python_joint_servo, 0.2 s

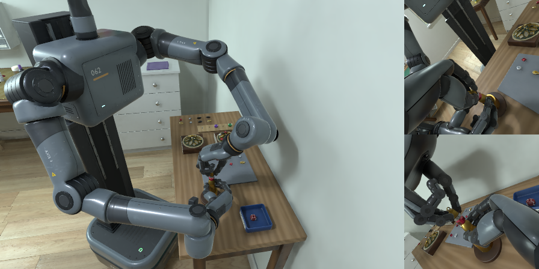R joints 23 19 -14 76 101 -81 -4, 499 -24 838, -67 70 -26, 72 69 0, 16, tips 16 29 124, 25 60 125, 6 63 124, -14 43 56. L joints 86 25 -98 55 -46 92 49, 494 -21 898, 0 -1 -100, 98 18 0, 5, tips 17 -36 123, 24 -57 124, 6 -58 124, -13 -40 64. Torso joints 641. Base. Camera 709 -512 1441, -37 72 -59, 89 45 0
right.servo_j([0.395, 0.333, -0.252, 1.324, 1.768, -1.419, -0.068])
right.gripper.move(0.016)
right.move_thumb(0.016, 0.029, 0.124)
right.move_index(0.025, 0.060, 0.125)
right.move_middle(0.006, 0.063, 0.124)
right.move_ring(-0.014, 0.043, 0.056)
left.servo_j([1.509, 0.428, -1.719, 0.956, -0.797, 1.597, 0.851])
left.gripper.move(0.005)
left.move_thumb(0.017, -0.036, 0.123)
left.move_index(0.024, -0.057, 0.124)
left.move_middle(0.006, -0.058, 0.124)
left.move_ring(-0.013, -0.040, 0.064)
torso.move(0.641)
base.move(0.000, 0.000, 0.000)

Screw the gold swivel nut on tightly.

right.servo_j([0.396, 0.330, -0.252, 1.319, 1.768, -1.419, -0.073])
right.gripper.move(0.001)
right.move_thumb(0.018, 0.061, 0.111)
right.move_index(0.024, 0.046, 0.118)
right.move_middle(0.006, 0.044, 0.114)
left.servo_j([1.574, 0.285, -1.774, 0.834, -0.921, 1.781, 0.476])
left.gripper.move(0.000)
left.move_thumb(0.019, -0.052, 0.117)
left.move_index(0.023, -0.049, 0.121)
left.move_middle(0.006, -0.050, 0.121)
left.move_ring(-0.013, -0.040, 0.061)
